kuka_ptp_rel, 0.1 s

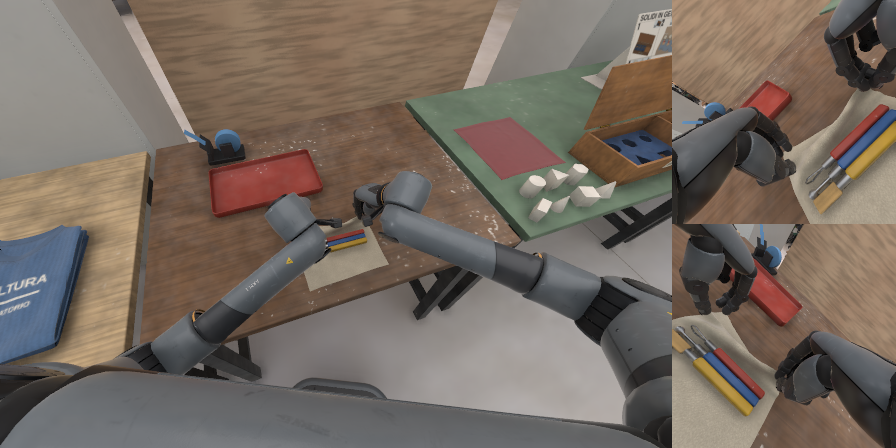R joints 39 42 -62 106 30 -55 41, 562 -27 60, 2 1 -100, 84 55 2, 0, tips 17 45 121, 24 55 124, 6 51 122, -14 43 57. L joints 7 22 -38 113 -9 -83 56, 515 128 54, 1 1 -100, -98 -21 -1, 14, tips 17 -33 124, 25 -64 125, 6 -64 126, -13 -40 64. Torso joints 709. Base. Head 6 54. Camera 123 7 634, 58 6 -81, 10 -100 0

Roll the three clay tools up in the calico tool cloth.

R: PTP_REL {A1 0.02, A2 -0.03, A3 -0.01, A4 -0.05, A5 0.02, A6 0.00, A7 -0.01}
R: GRIP(0.3)
L: PTP_REL {A1 0.19, A2 0.23, A3 0.38, A4 -1.06, A5 1.00, A6 1.62, A7 -0.53}
L: GRIP(31.0)
